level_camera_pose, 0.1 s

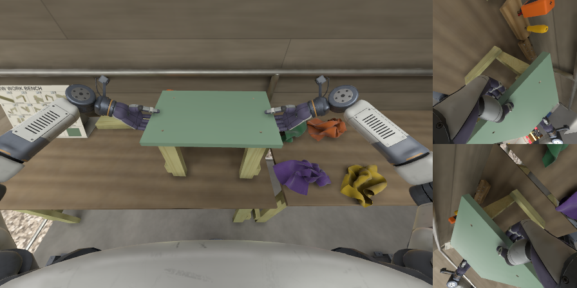R 194 367 428, -100 0 1, 0 97 26, 10, tips 21 40 123, 21 67 126, 4 63 127, -12 68 122, -27 70 110. L -228 371 434, 100 0 0, 0 -96 -27, 10, tips 22 -39 122, 24 -66 125, 4 -61 126, -13 -68 121, -27 -70 109. Base. Head 0 52. Camera 687, 0 79 61, 100 0 0
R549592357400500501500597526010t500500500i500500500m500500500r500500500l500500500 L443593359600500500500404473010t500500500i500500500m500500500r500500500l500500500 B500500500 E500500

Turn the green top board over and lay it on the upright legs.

R549591356400499501500597526000t502537476i499476491m501481492 L443592358600499500499404473000t501462474i497525491m500517492r500501500 E499500
